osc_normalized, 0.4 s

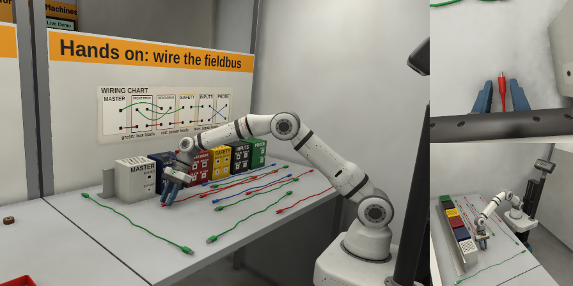R 698 338 20, 6 47 -88, 99 -10 1, 28. Base. Camera -142 1169 510, 59 -78 -21, -79 -61 6

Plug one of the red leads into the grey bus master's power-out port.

[0.002, 0.000, -0.026, 0.000, 0.000, 0.000, 0.50, 0.000, 0.000, 0.000]
